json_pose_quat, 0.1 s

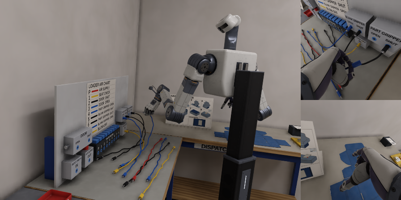R 391 -461 228, 36 4 -93, 10 -99 0, 72, tips 15 -12 123, 15 105 124, 6 43 74, -10 40 66, -22 39 60. L 531 244 172, 40 -9 -91, 30 -93 22, 0, tips 18 -39 106, 19 -51 107, 7 -45 63, -10 -43 56, -22 -42 51. Base. Camera -927 1199 574, 82 -55 -16, -54 -84 7
{"right": {"position": [0.391, -0.461, 0.228], "rotation": [0.011, -0.982, -0.050, -0.181], "gripper": 0.072, "thumb": [0.015, -0.012, 0.123], "index": [0.015, 0.105, 0.124], "middle": [0.006, 0.043, 0.074], "ring": [-0.010, 0.040, 0.066], "little": [-0.022, 0.039, 0.060]}, "left": {"position": [0.531, 0.244, 0.172], "rotation": [0.082, 0.963, 0.171, 0.191], "gripper": 0.000, "thumb": [0.018, -0.039, 0.106], "index": [0.019, -0.051, 0.107], "middle": [0.007, -0.045, 0.063], "ring": [-0.010, -0.043, 0.056], "little": [-0.022, -0.042, 0.051]}, "base": [0.000, 0.000, 0.000]}

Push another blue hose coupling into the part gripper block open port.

{"right": {"position": [0.391, -0.460, 0.228], "index": [0.015, 0.106, 0.124]}, "left": {"position": [0.556, 0.272, 0.163], "rotation": [0.116, 0.919, 0.310, 0.214], "thumb": [0.021, -0.060, 0.091], "index": [0.024, -0.032, 0.092], "middle": [0.007, -0.045, 0.064], "ring": [-0.010, -0.042, 0.056]}}
